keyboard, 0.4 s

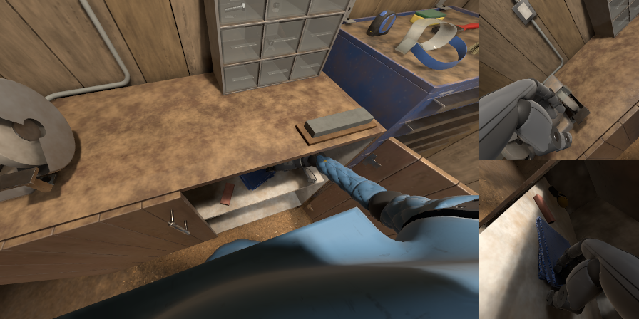R 170 717 394, -28 91 31, -96 -26 -8, 31, tips 17 24 123, 26 71 124, 6 72 124, -15 70 121. L -402 80 50, 1 100 -7, 16 -7 -98, 34, tips 16 -22 123, 26 -72 125, 6 -72 124, -15 -73 121. Camera 1215, 0 84 53, 100 0 0

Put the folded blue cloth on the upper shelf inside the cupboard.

R> a5 s1 q2 j4 x8 thumb 0 4 0 index 0 -4 0 middle 0 -6 1 ring 0 -6 0
